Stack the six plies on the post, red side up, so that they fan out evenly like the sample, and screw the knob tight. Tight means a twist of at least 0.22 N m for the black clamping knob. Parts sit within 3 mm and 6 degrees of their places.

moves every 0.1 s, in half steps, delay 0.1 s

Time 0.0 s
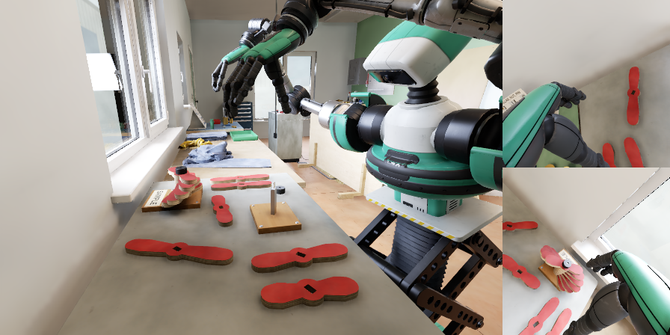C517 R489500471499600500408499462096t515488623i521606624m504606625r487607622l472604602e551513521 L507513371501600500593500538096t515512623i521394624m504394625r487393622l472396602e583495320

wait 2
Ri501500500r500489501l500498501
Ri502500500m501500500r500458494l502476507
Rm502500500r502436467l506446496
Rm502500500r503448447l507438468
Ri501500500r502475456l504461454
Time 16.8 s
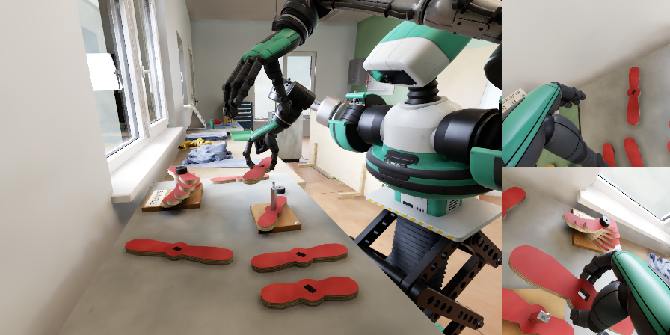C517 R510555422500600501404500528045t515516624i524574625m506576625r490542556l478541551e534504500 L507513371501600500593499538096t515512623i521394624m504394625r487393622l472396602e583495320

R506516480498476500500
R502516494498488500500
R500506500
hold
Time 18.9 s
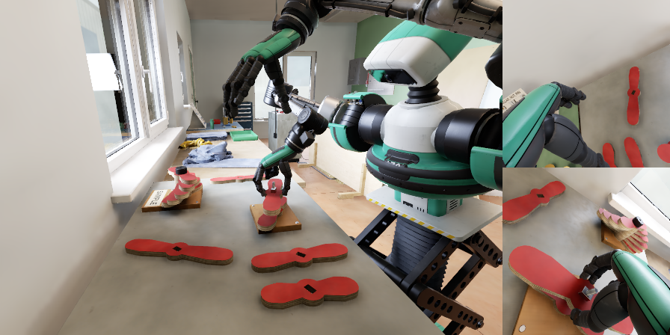C517 R517577415501600501401501516045t515516624i524574625m506576625r489543556l478542551e527508493 L507513371501600500593499538096t515512623i521394624m504394625r487393622l472396602e583495320

R502546502
R502528502
R502514502
hold
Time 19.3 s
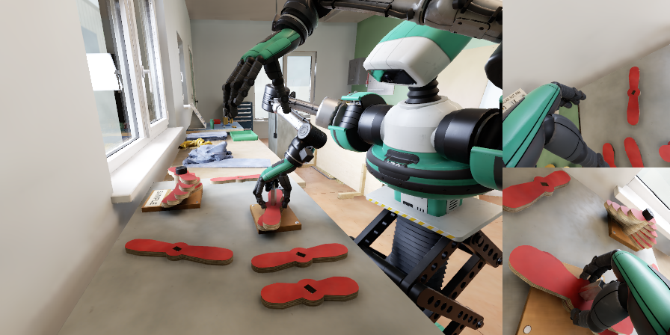C517 R517582415501600501401500516045t515516624i524574625m506576625r489543556l478542551e526511491 L507513371501600500593499538096t515512623i521394624m504394625r487393622l472396602e583495320

hold
R500498502t500516497i499492499m500492498
R500496502t500505500i500497500m500497500
Rt500499500i500501500m500501500
Rt500499500i500501500m500501500
R502496500t500499500i500502500m500502500
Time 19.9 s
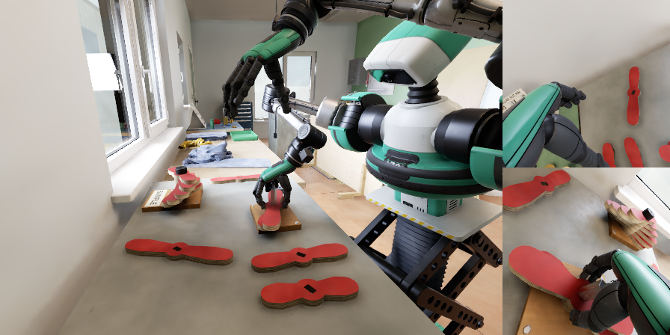C517 R517582415501600501401501516048t516513625i524576625m506577626r489543556l478542551e526511492 L507513371501600500593499538096t515512623i521394624m504394625r487393622l472396602e583495320

Rt499498500i500502500m500502500
R500498500t499495500i500507500m500506500r500499501l500499501
Rt500491500i499512500m500511500r500498504l500500503e502492498
Rt500493500r500499503l500499504
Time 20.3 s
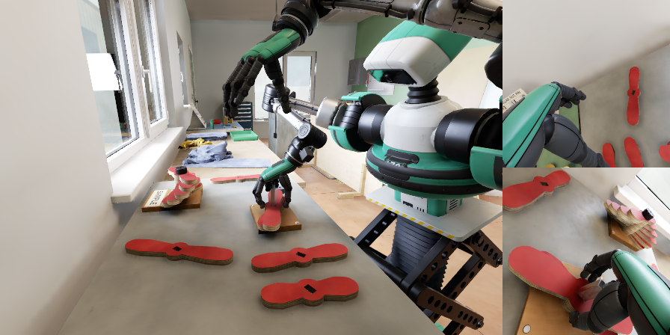C517 R517582415501600501401500516059t515509625i524583626m506583626r490542557l478541552e526510491 L507513371501600500593499538096t515512623i521394624m504394625r487393622l472396602e583495320

Rr500499507l501498506
R502496500
R500474500500496500500l501500502
R500448500500488500500r500500502l500500502
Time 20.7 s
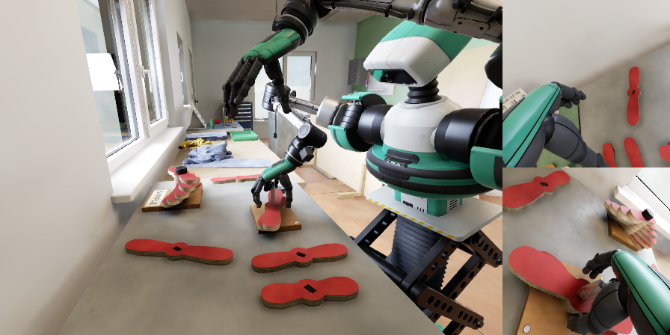C517 R517580415501600501401501515070t515504625i523589625m506589626r490541564l478540558e527509492 L507513371501600500593499538096t515512623i521394624m504394625r487393622l472396602e583495320

R498428498500478500500r500500502
R494420496500468500500
R488426492500464500500l501499501
R480438488500462500500e523496532
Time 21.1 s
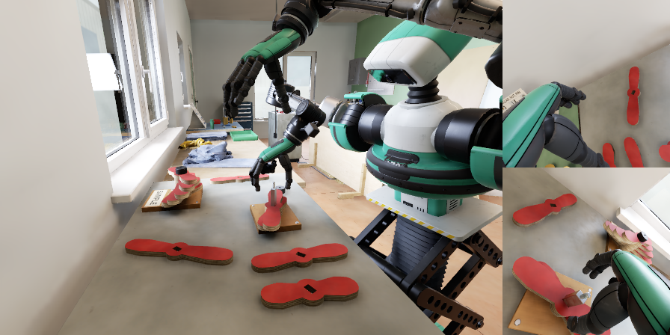C517 R515564414500600501400500494070t515504625i523589625m506589626r490540566l478539559e532507500 L507513371501600500593499538096t515512623i521394624m504394625r487393622l472396602e583494320

R472452484500462500500e518498522
R466462477498464500500e512500518
R460474473498464500500
R455488469498462500500
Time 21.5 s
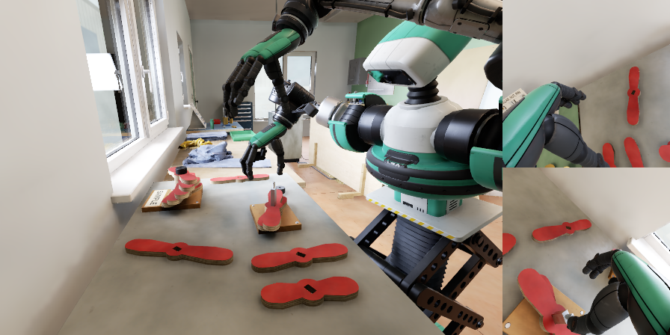C517 R507555409500600501407501463070t515504625i523589625m506589626r490540566l479539560e534507503 L507513371501600500593499538096t515512623i521394624m504394625r487393622l472396602e583495320

R445502465498462500500
R439516461498464500500
R433528457498464500500
R429534453498464502500e475512466
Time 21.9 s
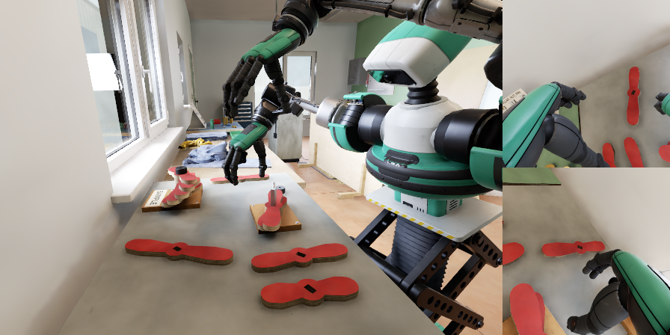C517 R493559400500600501421501439070t515504625i523589625m506589626r490540566l479539560e531510500 L507513371501600500593500538096t515512623i521394624m504394625r487393622l472396602e583495320

R427538451498462502500e473512460
R425540451498462500500e469518451
R425542453498464500500e469524445
R425540453498464502500
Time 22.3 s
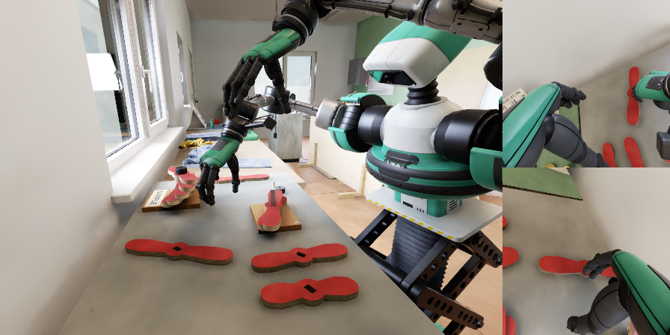C517 R479566390500600501438501421070t515504625i523589625m506589626r490540566l479539560e524513489 L507513371501600500593500538096t515512623i521394624m504394625r487393622l472396602e583494320

R427542451498464502500
R427542451498464500500
R427542453498464500500
R435544455498464502500
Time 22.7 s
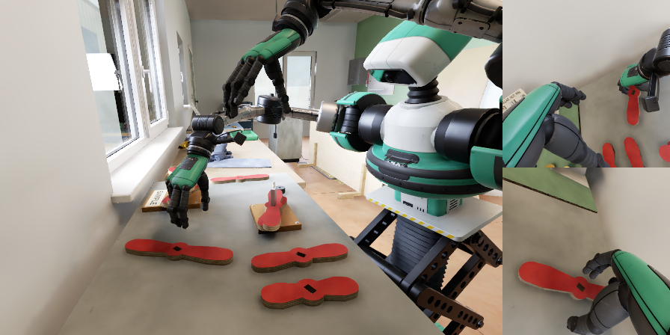C517 R461575379500600500465500406070t515504625i523589625m506589626r490540566l479539560e518522472 L507513371501600500593500538096t515512623i521394624m504394625r487393622l472396602e583494320

R459546469498470502500
R482544484500478500500
R494528496500488500500
hold
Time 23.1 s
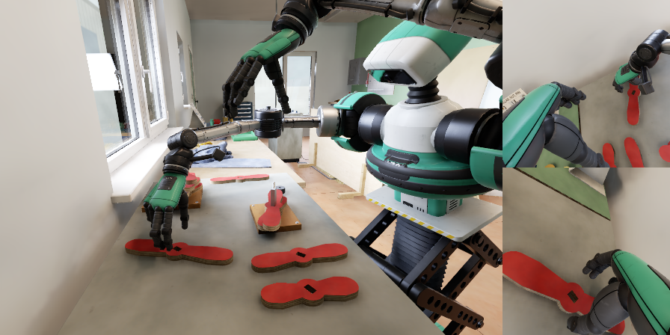C517 R457582376500600500478500402070t515504625i523589625m506589626r490540566l479539560e517530461 L507513371501600500593499538096t515512623i521394624m504394625r487393622l472396602e583495320

hold
hold
R502518500t500502500i500498500m500497500
R504532498500498500500t500504500i500496500m500495500e500508500
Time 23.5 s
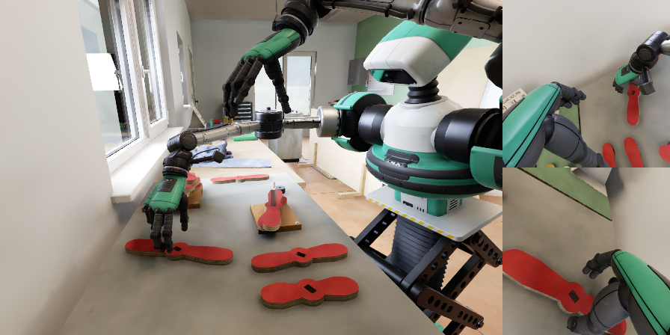C517 R457585376500600500479500402068t515505625i523588625m506588626r490540566l479539560e517531461 L507513371501600500593499538096t515512623i521394624m504394625r487393622l472396602e583494320

R504538498i500495500
R502532500t500504500i500495500m500495500
R500520500t500504500i500495500m500495500
Ri500495500m500495500
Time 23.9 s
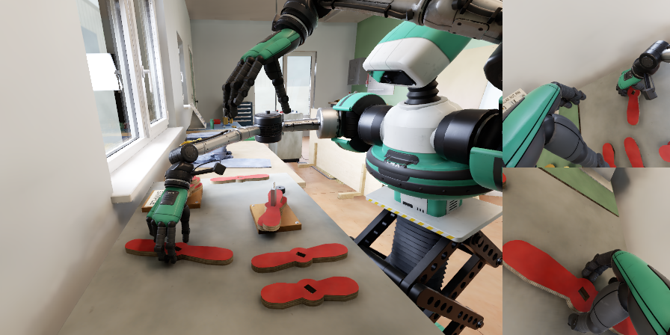C517 R457591376500600500479500402058t515509625i523583625m506582626r490540566l479539560e517534460 L507513371501600500593499538096t515512623i521394624m504394625r487393622l472396602e583495320

Rt500504500i500495500m500495500
Rt500504500i500495500m500494500
Rt500504500i500495500m500494500
Rt500504500i500495500m500499500
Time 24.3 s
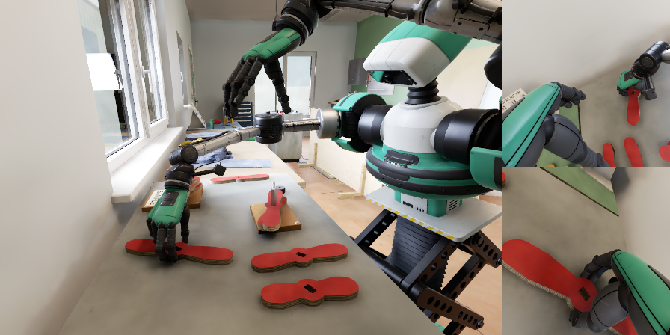C517 R457590376500600500479500402049t515513625i523577626m506577626r490540566l479539560e517534460 L507513371501600500593499538096t515512623i521394624m504394625r487393622l472396602e583495320

Rt500499500i500495500
Rt500504500i500498500m500497499
Rt500512499i500495499m500492498r500500498l500501498
Rt501521497i499492498m500489497r500500497l501500497
Rt501522496i499491498
Rt501522496i499490498m500489497r500500497l501500497
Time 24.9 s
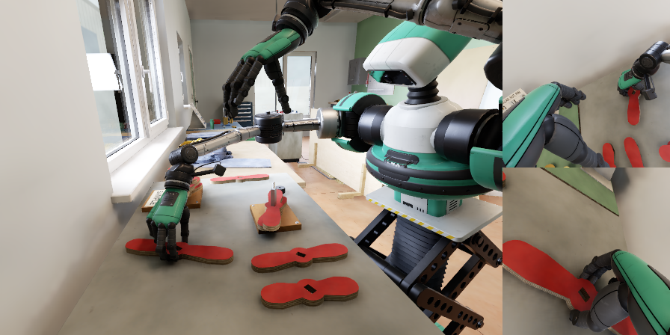C517 R457591376500600500479500402045t515515625i524574625m506575625r490540563l479539557e517534460 L507513371501600500593499538096t515512623i521394624m504394625r487393622l472396602e583495320

R500494500r500500497
R500472500500494502500m499488497l500500498
R502444500500486502500r500500497l500500498
R506416502500468500500
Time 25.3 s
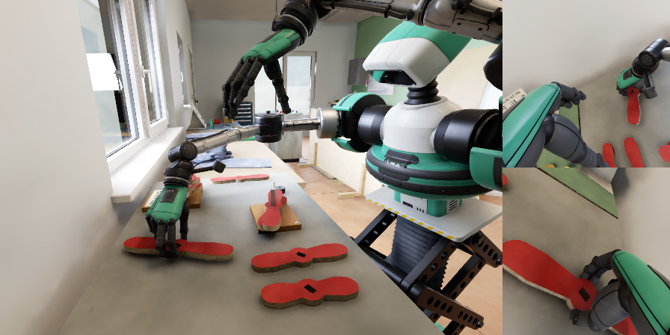C517 R457585376499600500484500401045t515515625i524574625m506575625r490540561l479539555e517532460 L507513371501600500593499538096t515512623i521394624m504394625r487393622l472396602e583495320

R512400506500452500500r500501497l500501498
R524400512500442500500e505462460
R538408519500438498500e509460466
R556424529500438498500r500501498l500501498
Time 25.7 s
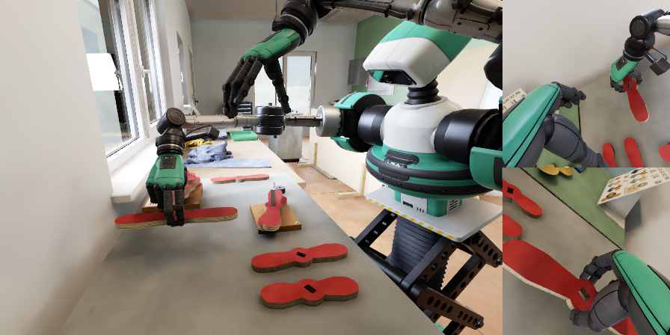C517 R462565378499600500524500403045t515515625i524574625m506575625r490541558l478540553e517525453 L507513371501600500593499538096t515512623i521394624m504394625r487393622l472396602e583495320

R569440537500438498500
R581458545502440500500
R589474550502442498500
R595486552500444498500r500502499l500501500e501498564
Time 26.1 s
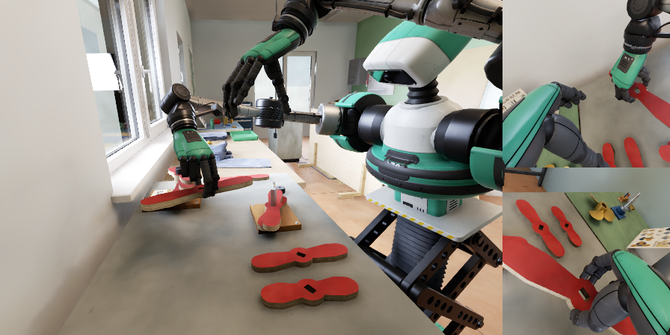C517 R481555389499600499567500426045t515515625i524574625m506575625r490542556l478541551e517522462 L507513371501600500593499538096t515512623i521394624m504394625r487393622l472396602e583495320

R597492552500448498500e503500564
R599494552502448498500e505504556
R599496552502448496500e507506550
R597494552500450496500e509502548
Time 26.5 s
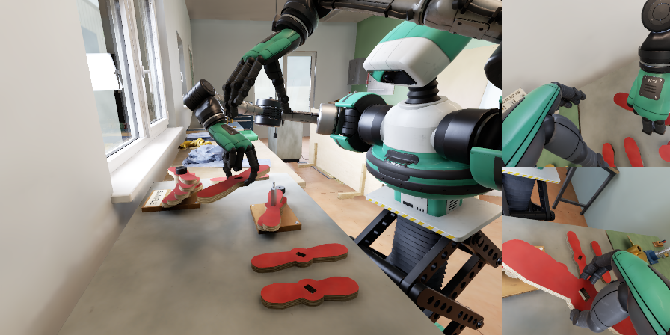C517 R502554399499600499590501457045t515515625i524574625m506575625r490543556l478542551e518523475 L507513371501600500593499538096t515512623i521394624m504394625r487393622l472396602e583495320

R597496554500450496500
R597496554502448498500
R591500550502450498500
R565518535502456498500
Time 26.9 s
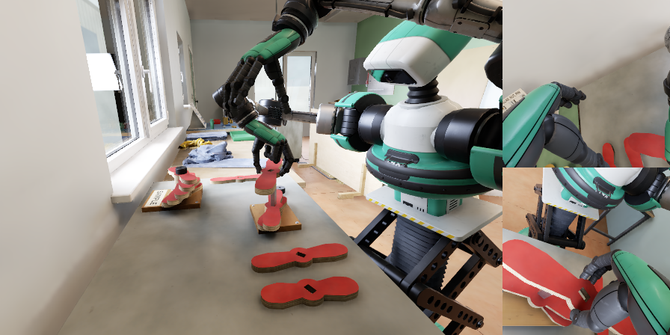C517 R521554410499600499600501492045t515515625i524574625m506575625r490543556l478542551e520524484 L507513371501600500593499538096t515512623i521394624m504394625r487393622l472396602e583495320

R538530521500464496500e500510504
R518524508500480496500
hold
hold
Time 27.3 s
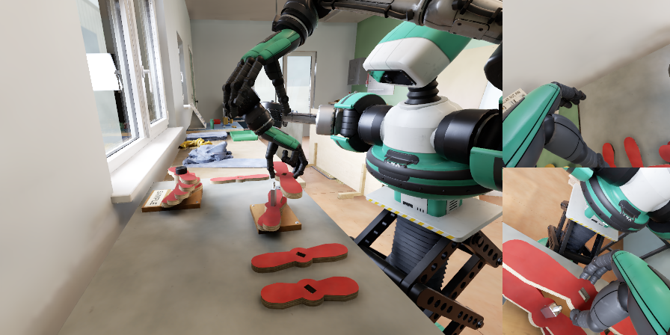C517 R524558412500600499600500505045t515515625i524574625m506575625r490543556l478542551e520526485 L506513371501600500593499538096t515512623i521394624m504394625r487393622l472396602e583495320

R502498500502500500500
hold
R498500502
R486504510
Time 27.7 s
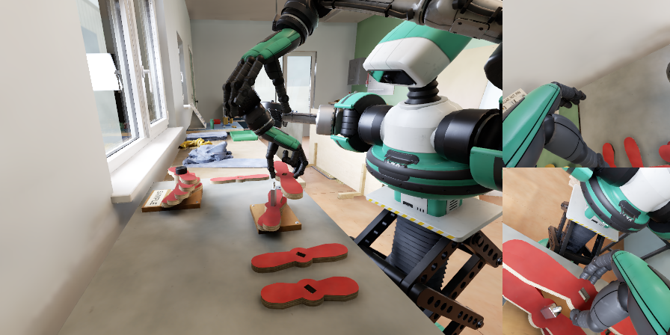C517 R524558412500600500600500505045t515515625i524574625m506575625r490543556l478542551e520526485 L507513371501600500593499538096t515512623i521394624m504394625r487393622l472396602e583495320

R474506516
R468508519500500498500
R470510517
R482516512
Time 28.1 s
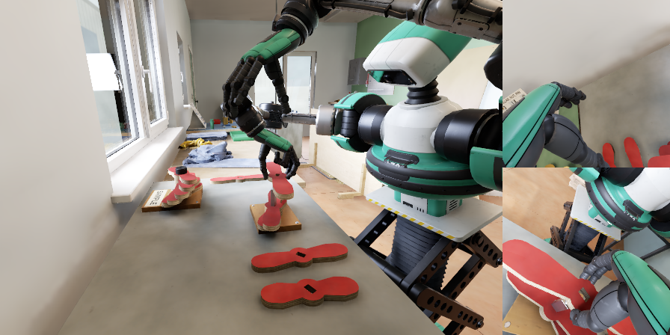C517 R517560416501600500600499505045t515515625i524574625m506575625r490543556l478542551e521527486 L507513371501600500593499538096t515512623i521394624m504394625r487393622l472396602e583495320

R496522504
R502526500
R500524500
R500520500
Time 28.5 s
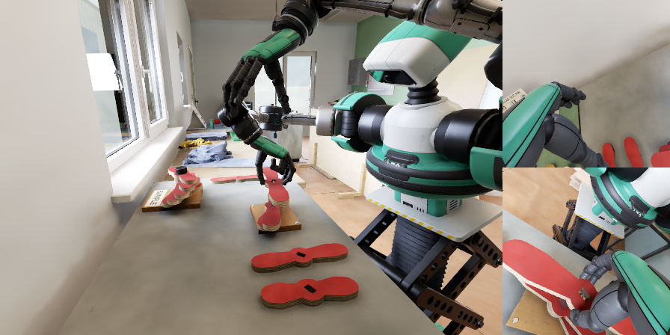C517 R517566416501600500600499505045t515515625i524574625m506575625r490543556l478542551e521529487 L507513371501600500593499538096t515512623i521394624m504394625r487393622l472396602e583495320

R500516500
R502516500e502498504
R502516500
hold
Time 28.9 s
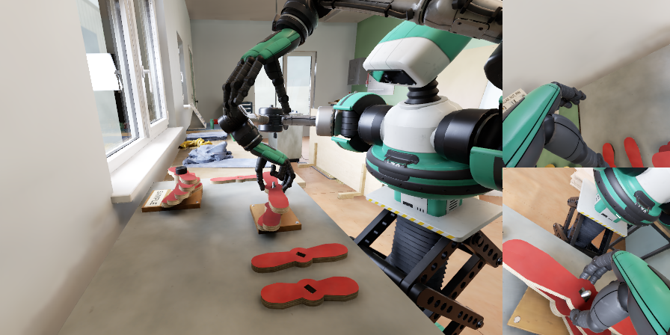C517 R517570416501600500600499505045t515515625i524574625m506575625r490543556l478542551e521530487 L507513371501600500593499538096t515512623i521394624m504394625r487393622l472396602e583495320

R500502500
hold
hold
R502514500
R502530500
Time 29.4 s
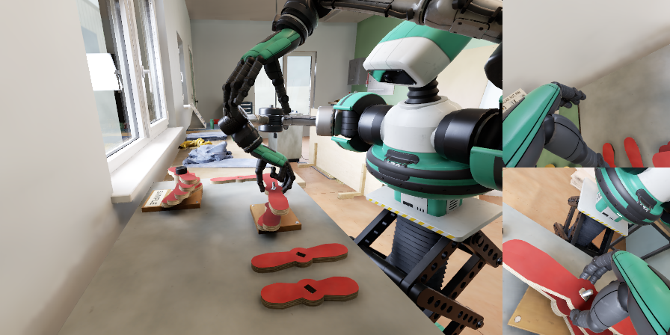C517 R517570416501600500600499505045t515515625i524574625m506575625r490543556l478542551e521530487 L507513371501600500593499538096t515512623i521394624m504394625r487393622l472396602e583495320

R500538500
R500536500
R500526500
R500516500
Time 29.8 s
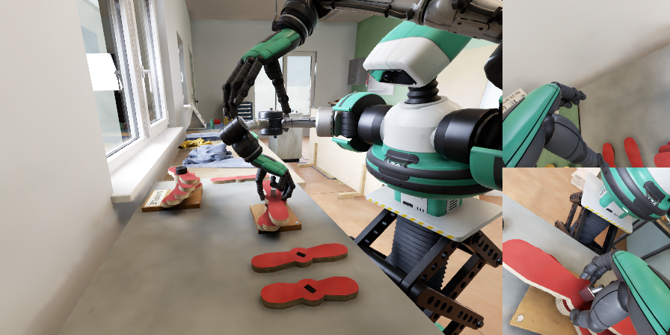C517 R517578416501600500600499505045t515515625i524574625m506575625r490543556l478542551e521534487 L507513371501600500593499538096t515512623i521394624m504394625r487393622l472396602e583495320

R502508500
hold
hold
R500498500t500516498i499492499m501492498
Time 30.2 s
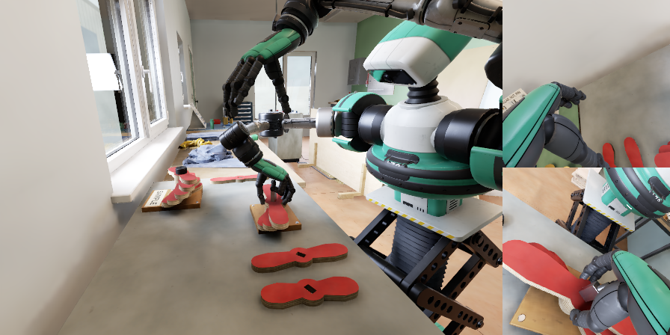C517 R517579416501600500600499505045t515515625i524574625m506575625r490543556l478542551e521534488 L507513371501600500593499538096t515512623i521394624m504394625r487393622l472396602e583495320

R500496500t500506500i500497500m500497500
Rt500499500i500501500m500501500
Rt500499500i500501500
Rt500498500i500502500m500502500
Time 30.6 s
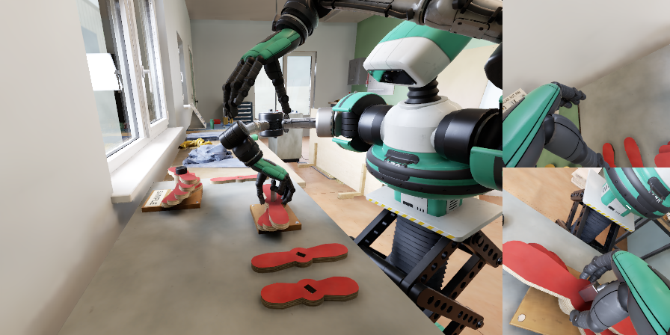C517 R517579416501600500600499505048t515513625i524575626m506576626r490543556l478542551e521534487 L507513371501600500593499538096t515512623i521394624m504394625r487393622l472396602e583495320

Rt500498500i500502500m500502500
Rt500495500i500507500m500507500r500499501l500499501
Rt500491500i500512500m500512500r500499502l500500503
R500496500t500494500r500498506l500499504
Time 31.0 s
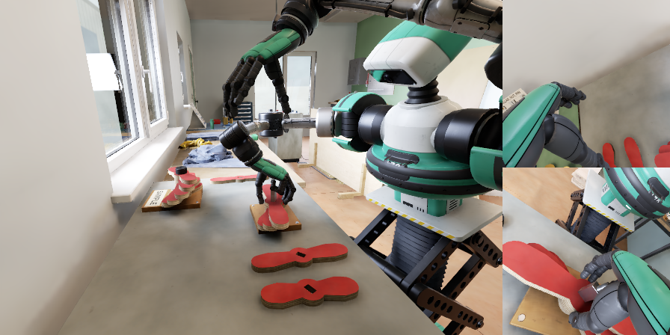C517 R517579416501600500600499505064t515506625i524585626m506586626r490542557l478541553e521534487 L507513371501600500593499538096t515512623i521394624m504394625r487393622l472396602e583495320

R500476500r500499504l501498506
R500448500r500498506
R500420500r500499505l501500502e498466496
R500400500l500500502e498458494
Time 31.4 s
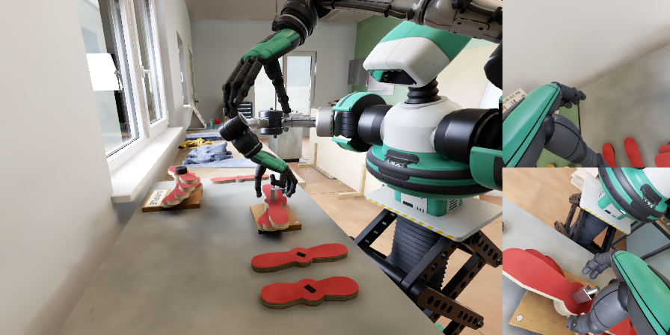C517 R517569416501600500600499505069t515505625i524588626m506589626r490540564l478540558e521530487 L507513371501600500593499538096t515512623i521394624m504394625r487393622l472396602e583495320

R502406500e498464490
R500426500r500500501e498474490
R500456500
Rl501499501
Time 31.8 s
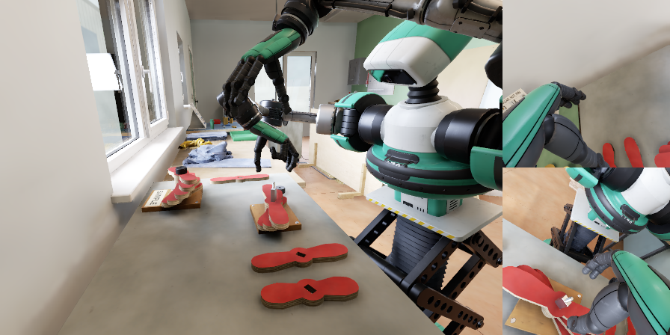C517 R517552416501600500600499505069t515504625i524588626m506589626r490540566l478540559e521524485 L507513371501600500593499538096t515512623i521394624m504394625r487393622l472396602e583495320

R500498500
hold
hold
B493500507
B479499521
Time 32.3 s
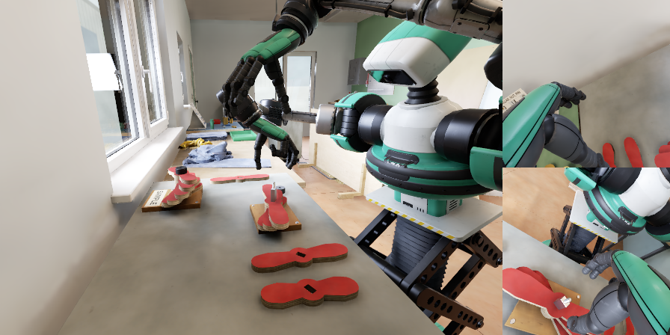C517 R518553415501600500600499506069t515504625i524588626m506589626r490540566l479539560e521524485 L507514370501600500592499539096t515512623i521394624m504394625r487393622l472396602e584495320

B463498535
B454498544
B451498547
B457498542
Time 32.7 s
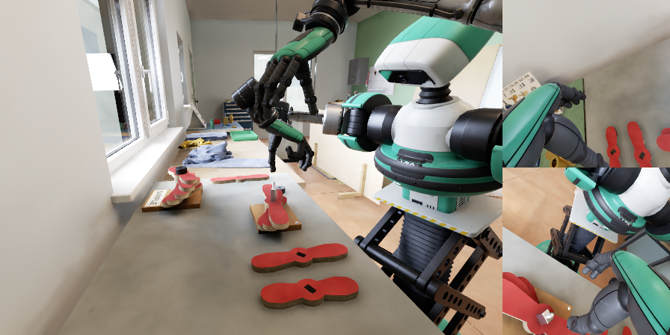C517 R534552411501600500599499516069t515504625i524588626m506589626r490540566l479539560e530524479 L528513365501600500588500548096t515512623i521394624m504394625r487393622l472396602e613495323

B469498531
B485499515
hold
hold
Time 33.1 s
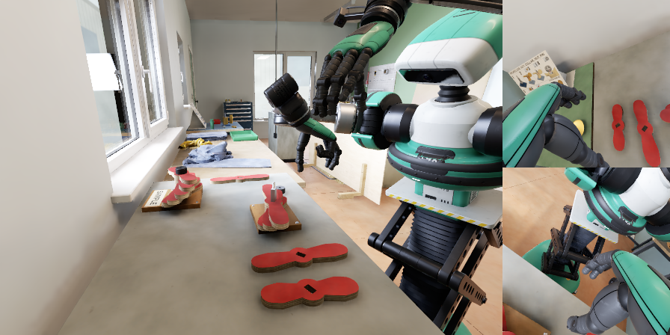C517 R544552409501600500597499523069t515504625i524588626m506589626r490540566l479539560e534524478 L542513363500600500584500554096t515512623i521394624m504394625r487393622l472396602e626495326

hold
hold
hold
hold
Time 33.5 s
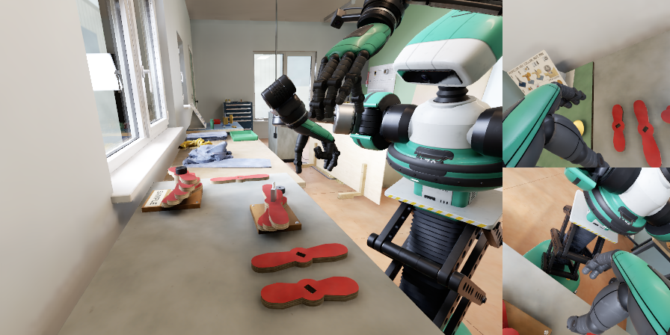C517 R544552409501600500597499523069t515504625i524588626m506589626r490540566l479539560e534524478 L542513362501600500584500554096t515512623i521394624m504394625r487393622l472396602e626495326

hold
hold
hold
R489504522500510500500
